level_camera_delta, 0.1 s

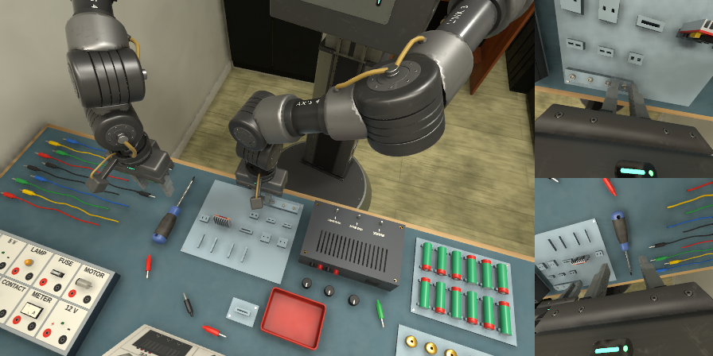R -249 571 333, 0 100 0, -95 0 32, 52. L -23 691 369, 0 100 0, -95 0 32, 19. Base. Camera 719, -1 85 53, 100 2 0

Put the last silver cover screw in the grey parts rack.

R500500500500500500500 L500496500500500500501 B500500500
